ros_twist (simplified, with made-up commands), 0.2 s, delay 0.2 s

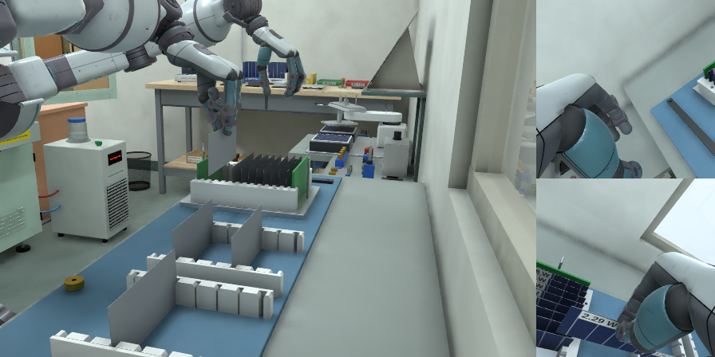R 719 -30 192, 10 -3 -99, 92 -39 10, 0, tips 21 51 153, 25 66 155, 9 55 79. L 798 390 226, -1 0 -100, -97 26 1, 41, tips 22 -27 153, 30 -89 155, 6 -88 155. Base. Camera 885 -949 351, -8 96 -27, 100 9 2

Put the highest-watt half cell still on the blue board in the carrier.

right_twist: {linear: {x: 0.024, y: 0.205, z: -0.058}, angular: {x: -0.17, y: 0.03, z: -0.02}}
right_gripper: {position: 0.000}
right_thumb: {thumb_x: 0.000, thumb_y: 0.000, thumb_z: 0.000}
right_index: {index_x: 0.000, index_y: 0.000, index_z: 0.000}
right_middle: {middle_x: 0.000, middle_y: 0.000, middle_z: 0.000}
left_twist: {linear: {x: 0.000, y: 0.000, z: 0.000}, angular: {x: 0.00, y: 0.00, z: 0.00}}
left_gripper: {position: 0.041}
left_thumb: {thumb_x: 0.000, thumb_y: 0.000, thumb_z: 0.000}
left_index: {index_x: 0.000, index_y: 0.000, index_z: 0.000}
left_middle: {middle_x: 0.000, middle_y: 0.000, middle_z: 0.000}
cmd_vel: {linear: {x: 0.000, y: 0.000}, angular: {z: 0.00}}
